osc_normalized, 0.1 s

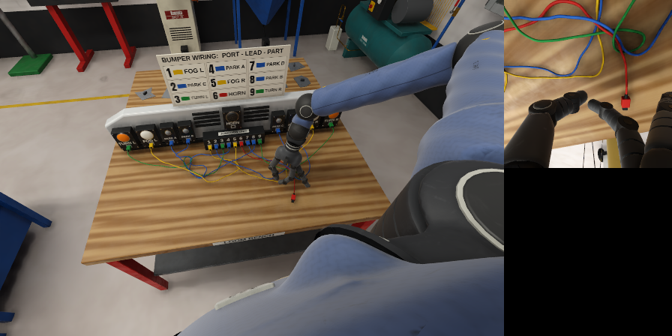R 550 -443 923, -3 24 -97, -82 -56 -11, 57, tips 0 -12 177, 15 125 157, -15 10 178. Base. Head -30 53. Camera 120 -48 1751, 52 -30 -80, -51 -86 0

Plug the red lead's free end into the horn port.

[-0.090, -0.017, -0.013, -0.001, 0.006, 0.171, 0.25, 0.000, 0.000, 0.000, 0.000, 0.000, 0.000, 0.000, 0.000, 0.000, 0.000, 0.000, 0.000, 0.000, 0.000]
